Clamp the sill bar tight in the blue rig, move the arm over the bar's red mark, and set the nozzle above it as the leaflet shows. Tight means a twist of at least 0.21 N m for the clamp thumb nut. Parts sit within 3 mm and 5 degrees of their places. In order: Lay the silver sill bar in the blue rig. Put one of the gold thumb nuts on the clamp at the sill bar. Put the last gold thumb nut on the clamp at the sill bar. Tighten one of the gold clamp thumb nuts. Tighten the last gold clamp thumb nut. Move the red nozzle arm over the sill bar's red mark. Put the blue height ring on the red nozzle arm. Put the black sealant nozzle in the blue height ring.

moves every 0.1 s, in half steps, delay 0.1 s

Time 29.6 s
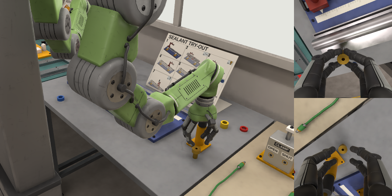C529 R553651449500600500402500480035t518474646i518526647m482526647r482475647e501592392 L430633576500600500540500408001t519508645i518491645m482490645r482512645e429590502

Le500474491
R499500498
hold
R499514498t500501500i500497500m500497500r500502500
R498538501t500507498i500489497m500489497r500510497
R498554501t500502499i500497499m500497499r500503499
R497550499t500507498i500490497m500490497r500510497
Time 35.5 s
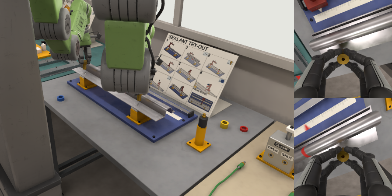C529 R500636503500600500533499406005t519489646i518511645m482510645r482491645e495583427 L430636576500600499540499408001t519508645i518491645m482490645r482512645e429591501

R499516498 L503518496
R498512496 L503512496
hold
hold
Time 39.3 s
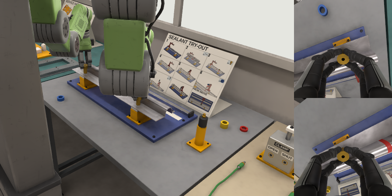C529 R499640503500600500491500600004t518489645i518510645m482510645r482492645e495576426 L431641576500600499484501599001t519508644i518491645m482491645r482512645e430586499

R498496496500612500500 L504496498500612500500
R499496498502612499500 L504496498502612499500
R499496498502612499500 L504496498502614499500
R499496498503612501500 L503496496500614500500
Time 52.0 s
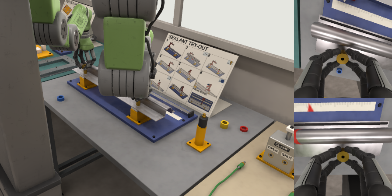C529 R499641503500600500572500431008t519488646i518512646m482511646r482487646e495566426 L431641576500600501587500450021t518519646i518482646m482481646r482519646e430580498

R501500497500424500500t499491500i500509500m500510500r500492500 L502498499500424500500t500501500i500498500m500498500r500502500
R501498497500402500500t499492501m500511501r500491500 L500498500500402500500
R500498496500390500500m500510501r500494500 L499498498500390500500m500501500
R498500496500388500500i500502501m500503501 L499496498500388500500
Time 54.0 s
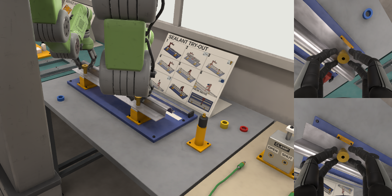C529 R499641503500600500400500510026t518479647i518521647m482522647r482478646e495579426 L431641576500600499401500485027t518521646i518478646m482478646r482522647e430589500

R498500496500388500500e499518503 L499498498500388500500e499502503
R500498496500388500500 L499498498500388500500
R500498496500388500500 L498498496500388500500
R501498497500388500500 L499496498502388499500
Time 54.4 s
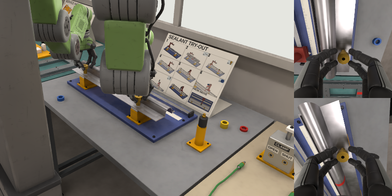C529 R499641503500600499424500434026t518479647i518521647m482522647r482478646e495582426 L431641576500600499442500418027t518521646i518478646m482478646r482522647e430590500

R499498498500388500500 L500498496500388500500
R499498498502388499500 L500498496500392500500
R500498496502388499500 L500498496500406500500
R500500496500396500500 L499496498500428500500
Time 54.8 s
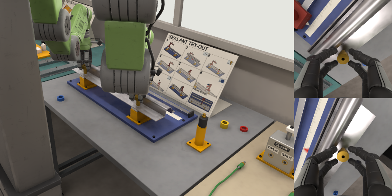C529 R499641503500600500495500400026t518479647i518521647m482522647r482478646e495584426 L431641576501600500517500401027t518521646i518478646m482478646r482522647e430592500

R501498497500432500500 L499496498500460500500
hold
hold
hold
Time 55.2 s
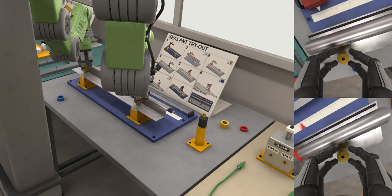C529 R500641503500600500534500406026t518479647i518521647m482522647r482478646e495585426 L431641576501600500541500409027t518521646i518478646m482478646r482522647e430592500

Rt500506500i500494500m500494500r500505500 Lt500495500i500505500m500505500r500495500
R498498496500502500500t500510500m500489500r500511500 L500498496501502502500t500490500i500511500m500511500r500489500
R499498498500504500500t500505500i500494500m500495500 L500500496501504502500t500498500i500505499m500504499r500495499
R499500498500506500500t500505500i500494500m500494500r500505500 L502500495500506500500t500499500i500501500m500501500r500499500
R499500498500510500500t500502499i500497499m500497499r500501499 L503498496499510498500t500497500i500504500m500504500r500496500
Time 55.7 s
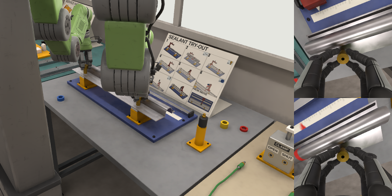C529 R499641503500600500533500406014t518486647i518516647m482514647r482486647e495585426 L431641576500600500540500408013t518514646i518485646m482485646r482515646e430592500

R500500496500514500500t500505498i500493497m500491497r500506497 L501496497500514500500t500496499i500505499m500506499r500494499
R500498496500524500500t500507497i500490495m500489495r500509496 L499496498502524499500t500492497i500511496m500512496r500488496
R498498496501538502500t500507497m500489495r500509496 L501498497502538499500t500490496i500515493m500517493r500484493
R499496498502566499500m500491496 L501496497500566500500t500495498i500509496m500511495r500490495
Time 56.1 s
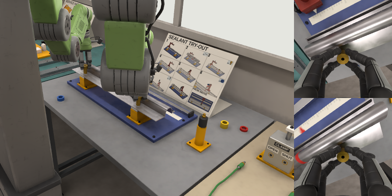C529 R499641503500600499523499403007t519489646i518511646m482510646r482488645e495584426 L431641576500600500529500404007t519511645i518488646m482487646r482513646e430592499

R501496497502592499500 L501496497500594500500i500509497r500489496
R499494498500608500500t500506497i500491496m500490496r500509496 L501496497500608500500t500496498i500510496m500511495r500488495
R499494498500612500500t500508497i500489495m500489495r500511496 L501496497500612500500t500494497i500511495m500513494r500486494
R499496498500612500500t500509496i500488494m500487494r500512495 L501496497500612500500i500512494r500485493
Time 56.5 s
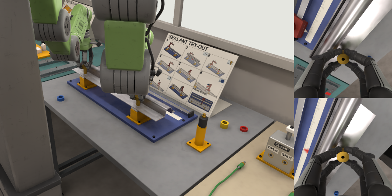C529 R499641503500600500464500407005t519490645i518511645m482510645r482489645e495583426 L431641576500600500471500404003t519509645i518490645m482489645r482512646e430591500

R498496496502610499500 L500496496502610499500m500513494
R498494496500610500500i500487494e501492502 L501498497502610499500
R498494496500612500500t499507497i500488495 L501498497500612500500i500511495
R501494497500612500500r500513494 L501496497500612500500
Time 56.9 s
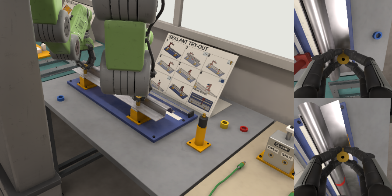C529 R499641503500600500405500470003t519491645i518510645m482509645r482489645e495580426 L431641576500600500407500463001t519509644i518491644m482490645r482512646e430589499

R501494497500610500500 L501496497500612500500
R500494496500610500500 L501496497500612500500
R500496496500612500500 L501496497500610500500r500485494
R500496496500612500500 L501496497502612499500
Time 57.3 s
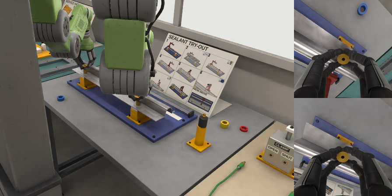C529 R499641503500600500408500538003t519490645i518510645m482509645r482490645e495578426 L431641576500600499405500532001t519509644i518491645m482490645r482512646e430588499

R498496496502612499500 L499496498502612499500
R498496496502610499500 L500496500500612500500
R499496494500610500500e501492502 L502496499500610500500
R497496495501612502500 L502496499500612500500e500496504
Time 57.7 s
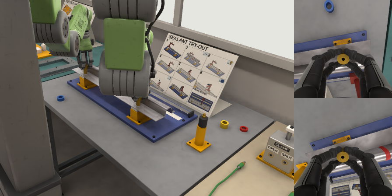C529 R499641503500600500463500593003t519490645i518510645m482509645r482490645e495576426 L431641576500600499457500590001t519508644i518491645m482490645r482512646e430586499

R498494496500612500500 L502496499502612499500
R498494496500610500500 L502496499502610499500
R498494496500610500500 L501496497500610500500
R498494496503612501500 L501494497500612500500
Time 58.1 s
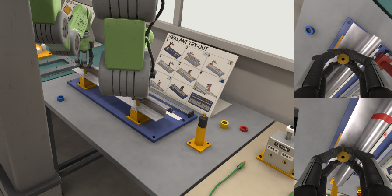C529 R499641503500600500550500587003t519491645i518510645m482509645r482490645e495573426 L431641576500600500543500590001t519508644i518491645m482490645r482511645e430584499

R499494498502612499500 L501496497500612500500
R499494498500610500500 L501496497502610499500
R498494496500612500500 L503496496502612499500
R498494496500610500500 L501496497500612500500
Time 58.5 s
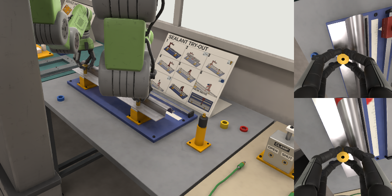C529 R499641503500600500597500525003t519491645i518510645m482509645r482490645e495569426 L431641576500600500595500531001t519508644i518491645m482490645r482511646e430583498

R498494496502610499500 L501496497500612500500
R498494496502612499500e499490503 L500496496500612500500
R498494496500604500500 L500496496500602500500
R499494498500568500500 L500496496500566500500
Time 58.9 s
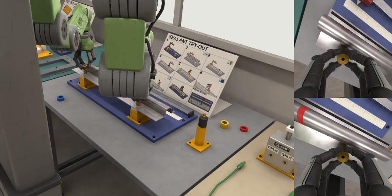C529 R499641503500600500585500448003t519491645i518510645m482509645r482490645e495567426 L431641576500600500589500454001t519508644i518491645m482490645r482511646e430580498

L500496496500526500500
Lt499497499i500509496m500510496r500489495
Lt499496498i500511495m500511495r500487494
Rt499505498i500491496m500490496r500509496 Lt499497499i500508496m500509496r500490495
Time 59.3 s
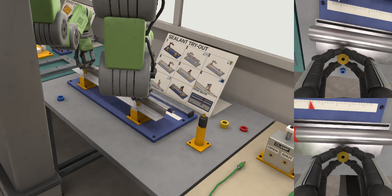C529 R499641503500600500573499432003t519491645i518510645m482509645r482490645e495566426 L431641576500600500578500437002t519508644i518490645m482490645r482511645e430579498

Rt500502499i500497499m500497499r500503499 Lt499501500i500504498m500504498r500494497
R498494496500498500500t500499500i500501500m500501500r500499500 L500496496500498500500t499508502i500495501m500496501r500503500
R498496496500492500500t500499500i500501500r500499500 L500496496500492500500t500512502i500489501m500490501r500509501
R498496496500486500500t500498500i500501500m500501500r500498500 L500496496502486499500t500512502i500488502m500489501r500510501
R500498496500472500500t500497500i500501500m500502500r500498500 L501498497502472499500i500491501m500490501
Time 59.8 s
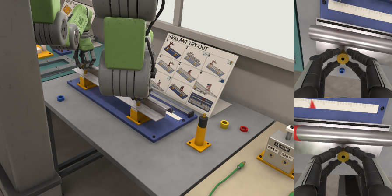C529 R499641503500600500577500436008t519489645i518513646m482512646r482488646e495566426 L431641576500600500581500441022t519520646i518481646m482482646r482519646e430580498

R501498497500452500500t500493500i500505500m500506500r500494500 L499498498500452500500t500502500i500497500m500496500
R501500497500424500500t499490501i500508500m500510500r500492501 L499496498500424500500r500501500
R501500497500402500500t499491501i500509500m500511500 L501498497500402500500m500501500
R500500496500390500500t499496500i500504500m500507500 L501498497500392500500
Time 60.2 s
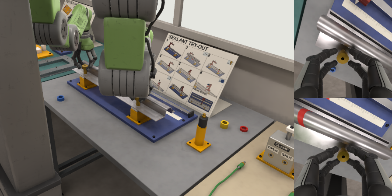C529 R499641503500600500598499481025t519479646i518521646m482520646r482481646e495568426 L431641576500600500599500488027t519522646i518478646m482478646r482522646e430581498

R501498497500388500500t500499500m500502500r500498500 L501498497500388500500
R500500496500388500500e500520500 L500498496500388500500e499504503
R500498496500388500500m500498500r500499500 L500498496500388500500
R500500496500388500500 L500498496500388500500
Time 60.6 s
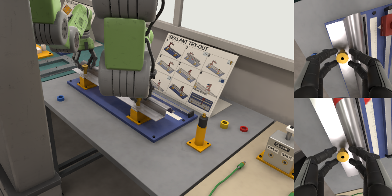C529 R499641503501600500582500558028t518478646i518522646m482522646r482479646e495572426 L431641575500600500578500563027t519522646i518478646m482478646r482522646e430583498

R499498498500388500500 L501498497501388502500
R499500498500388500500 L499498498500388500500
R499498498500388500500 L499498498500388500500
R501500497500388500500 L499498498500388500500
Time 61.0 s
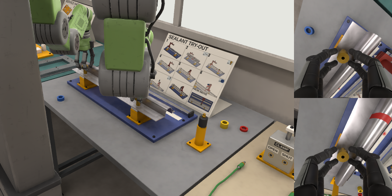C529 R499641503500600500524500597028t519478646i518522646m482521646r482479646e495573426 L431641576500600500518500598027t519522646i518478646m482478646r482522646e430584498

R501500497498388501500 L501498497500388500500
R501498497500388500500 L501496497500388500500
R498498496500388500500 L499498498500388500500
R499500494500388500500e501518502 L499496498500388500500e500502504
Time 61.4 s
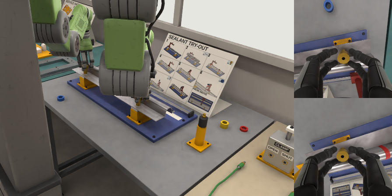C529 R499641503500600500447500585028t519478646i518522646m482521646r482479646e495576426 L431641576500600500441500581027t519522646i518478646m482478646r482522646e430586499

R498498496500388500500 L498498496500388500500
R500498496500388500500 L498498496500388500500
R499496498500388500500 L499498498500388500500
R499498498500388500500 L501498497500388500500
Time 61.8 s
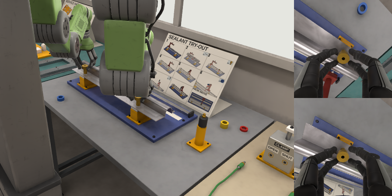C529 R499641503500600500401500510028t519478646i518522646m482521646r482479646e495579426 L431641576500600500400500504027t519522646i518478646m482478646r482522646e430588499

R499498498500388500500 L501498497500388500500
R501500497500388500500 L498498496500388500500
R501498497500388500500 L498498496500388500500
R500498496500388500500 L501498497500388500500
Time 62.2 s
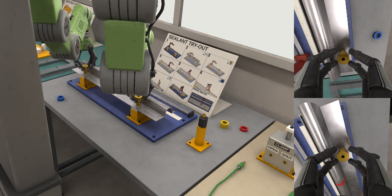C529 R499641503500600499418500443028t519478646i518522646m482521646r482479646e495581426 L431641576500600500422500438027t519522646i518478646m482478646r482522646e430589499

R498498496500388500500 L501498497500388500500
R498500496500388500500 L498498496500388500500
R498500496502388499500 L499496498500386500500
R500498496501388502500 L501498497500388500500
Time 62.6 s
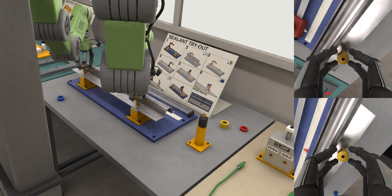C529 R499641503500600500495500400028t519478646i518522646m482521646r482479646e495584426 L431641576500600500502500400027t519522646i518478646m482478646r482522646e430591500

R501498497500396500500 L501496497503396501500
R501498497500432500500 L500498496500432500500
L498498496500474500500
L499498498500496500500
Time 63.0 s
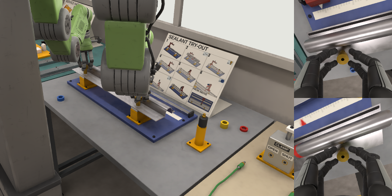C529 R499641503500600499543499410028t519478646i518522646m482521646r482479646e495585426 L431641576500600500550500413027t519522646i518478646m482478646r482522646e430592500

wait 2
Rt500502500i500498500m500499500r500502500 L500498496t500498500i500502500m500502500r500498500
R501498497500502500500t500507500i500492500m500493500r500508500 L500500496500502500500t500492500i500507500m500508500r500492500
R499498498500504500500t500504500i500497500m500498500r500502500 L500500496500504500500t500497500i500502500m500503500r500497500
R499498498502506499500t500504499i500494498m500494499r500507498 L499498498500506500500t500496499i500506499m500507498r500493498
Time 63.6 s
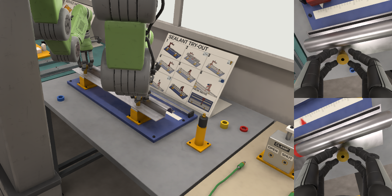C529 R499641503500600499543499410022t519481646i518519646m482519646r482481647e495585426 L431641576500600500549500413022t519519646i518481646m482481647r482520647e430592500

R499498498502508499500t500501500i500499500m500499500r500502500 L499498498502510499500t500499500i500501500m500502500r500498500
R501500497500514500500t500503501i500497501m500497501r500504501 L498498496502514499500t500496501i500503501m500504501r500496501
R501500497500524500500t500503501m500497501r500503501 L500496496500524500500t500497501i500503501m500498501r500502501
R499498498500538500500t500504500i500496500m500496500 L501496497500538500500t500496500i500504500
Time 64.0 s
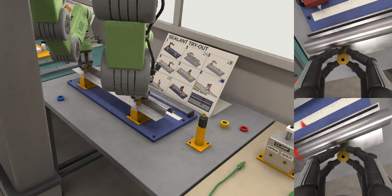C529 R499641503500600500535499406014t519485647i518515647m482515646r482486647e495584426 L431642576501600500541500409013t519514647i518485647m482485647r482515647e430592499

R499498498500564500500t500502499i500497499r500503499 L501498497500564500500t500498499i500503499m500505499r500496499
R501498497500590500500t500505498i500493497m500493497r500508497 L498498496500590500500t500494497i500509496m500513496r500487496
R500500496500604500500t500507497i500489495m500489495r500512495 L498496496500604500500t500491496i500514494m500518493r500482493
R500498496502606499500t500508496i500487494m500487494r500513494e500496500 L500498496500606500500t500491496i500514494m500517493r500483493
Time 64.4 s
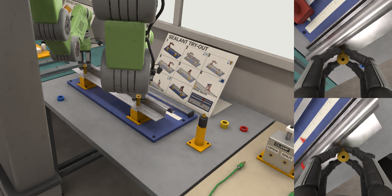C529 R499641503500600499484499401007t519489646i518511646m482512646r482490646e495583426 L431642576500600500491500400005t519510645i518489646m482488646r482513646e429591499

R498498496502606499500t500508496i500487494m500486494r500513493 L502496495500606500500t499492496i500513494m500516493r500484493
R498496496500608500500i500488495r500513494 L502496495500608500500t499492497
R500496496501608502500 L502496495502608499500
R500496496500608500500m500488495 L500496496500608500500i500512495
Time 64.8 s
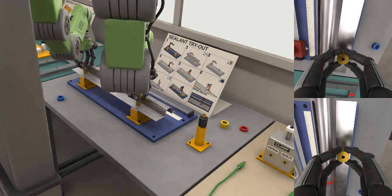C529 R499641503500600499420500440004t519490645i518510645m482511645r482491645e495581425 L431642576500600500424500435001t519508645i518491645m482490646r482510645e430590499

R498496496500606500500 L502496495500606500500
R498496496500606500500 L502496495500606500500t499494497i500510496m500513495r500487495
R498496496502606499500 L502496495500606500500t499495498i500509497m500511496r500488496
R498496496500606500500e500494504 L502496495500608500500i500508497m500510496r500489496
